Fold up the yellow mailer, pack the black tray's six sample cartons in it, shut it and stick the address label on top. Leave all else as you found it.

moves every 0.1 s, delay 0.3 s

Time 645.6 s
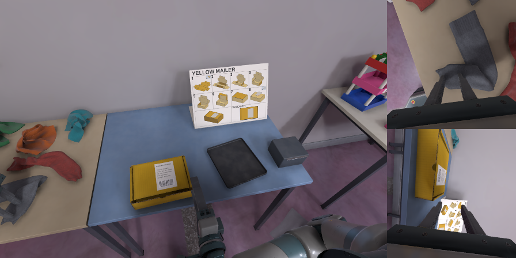C546 R501649326477515596496401514060e598646286 L332683315499600499490501600040e339563248

hold
L502501499
L506501497500497500500
L511501494500493500500
L515501492500490500500
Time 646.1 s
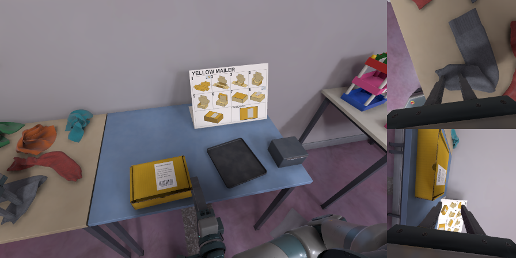C546 R501649326477515596496401514060e598646286 L332684315499600500490500600040e339564249

L517500491500489500500
L518500491500489500500
L518501492500489500500
L519501493499489500500e499505495
L520501493499489499500e499505495
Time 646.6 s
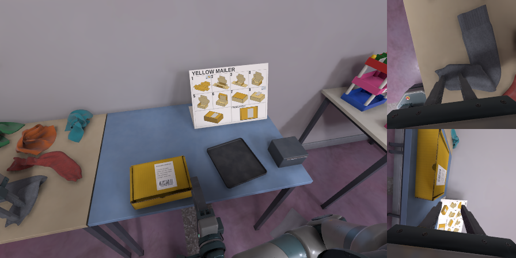C546 R501649326477515596496401514060e598646286 L337684313499600500477500597040e338563246

L520502494499489499500
L520502495500489500500
L520502497500489500500
L521502497500489500500
L521502498500490499500
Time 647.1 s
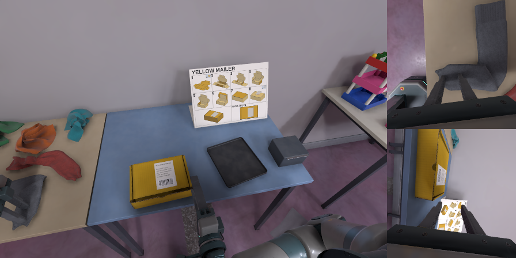C546 R501647326477515596496401514060e598646286 L345683311499600500461500592040e338563244

L520502498500490499500
L514502498
L509502498499496500500
hold
hold
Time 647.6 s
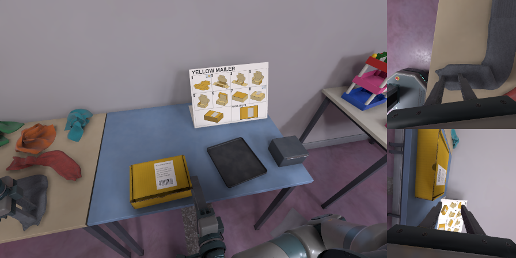C546 R501647326477515596496401514060e598646286 L353683311499600500447500585040e338563245

hold
L508502498500497500500
L514502499500493500500
L519501500500491499500
L520501501500490499500
L520502502500490500500
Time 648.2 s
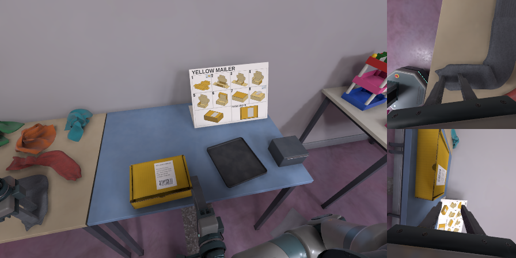C546 R501647326477515596496401514060e598646286 L354683311499600499444500583040e338564246

L521502503500490500500
L521501505500490500500e504500514
L521501506500489499500
L521501507500489499500
L521501507500490500500
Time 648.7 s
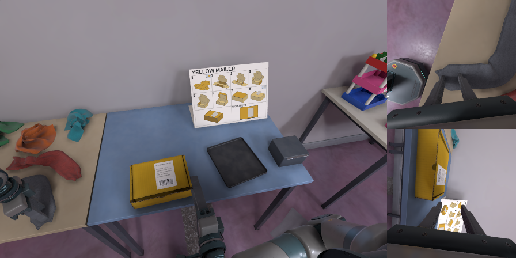C546 R501647326477515596496401514060e598646286 L361683312499600500433500575040e339564248

L520501508500490500500
L518501508500490500500
L513501505
L508501502
hold
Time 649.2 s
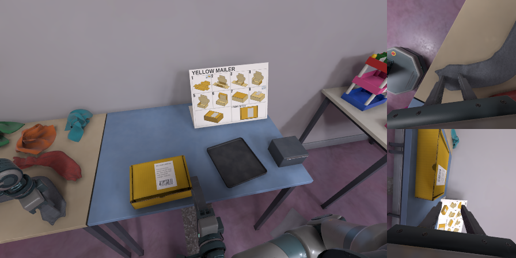C546 R501648326477515596496401514060e598646286 L370683316499600499421500562040e341566255

hold
hold
L502493499
L502484499
L502474500
L503466499500500500520
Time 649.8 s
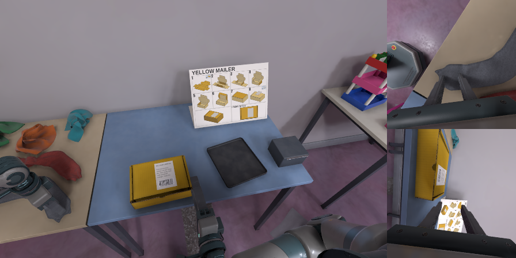C546 R501648326477515596496401514060e598646286 L373683317499600499419500558040e341566256

L510459497
L516455494e496480492
L524451492
L530448492
L533446490
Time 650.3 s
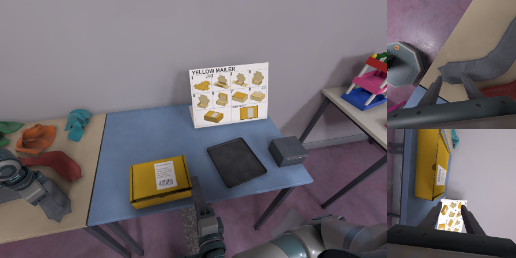C546 R501648326477515596496401514060e598646286 L375670317500600500419500558060e339560251

L533445490
L532446489
L530449490e502480505
L523460491
L517472494
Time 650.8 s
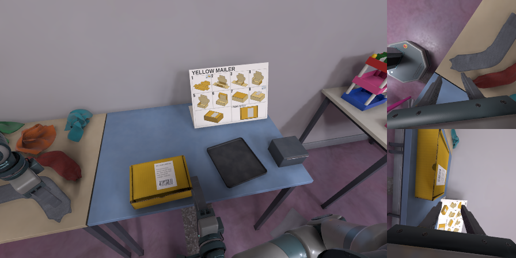C546 R501648326477515596496401514060e598646286 L386650314499600500419500558060e339553249

L510485496
hold
hold
hold
R509494495
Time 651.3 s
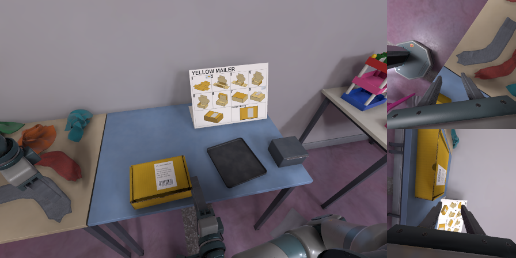C546 R501648326477515596496401514060e598646286 L395634311499600500419500558060e339547250

R518488490
R529481483
R535477478e533493476
R534478479e532493473
R527481483
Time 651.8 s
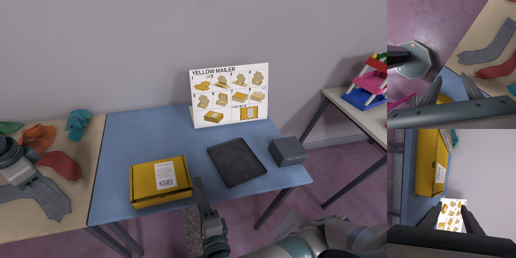C546 R506645323476515596496401515060e602645284 L396634311500600499419500558060e339547250

R516488490
hold
R503498499
hold
hold
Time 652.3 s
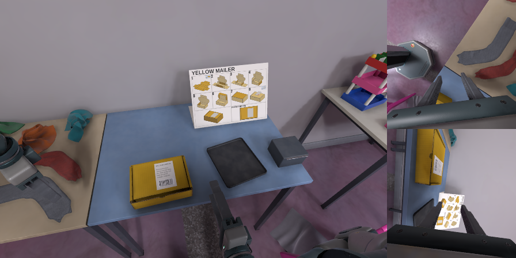C546 R516638317476515596496401515060e612642277 L396633311500600499419500558060e339547250

hold
hold
R501500499
hold
hold
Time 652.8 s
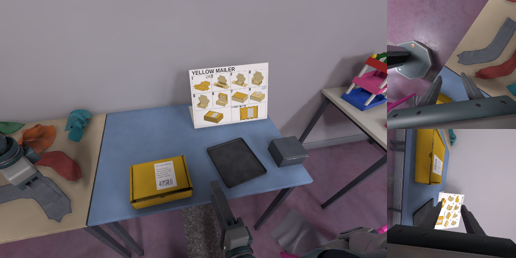C546 R517638317476515596496401514060e612642276 L396634311500600499419500558060e339547250

hold
hold
hold
hold
hold
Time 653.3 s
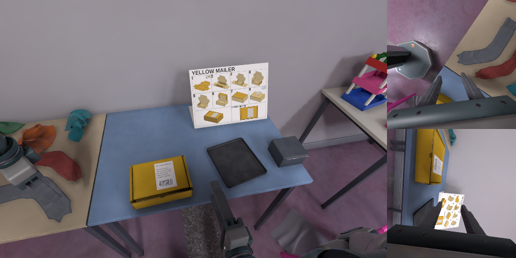C546 R517638317477515596496401514060e612642276 L396634311500600499419500558060e339547250

done
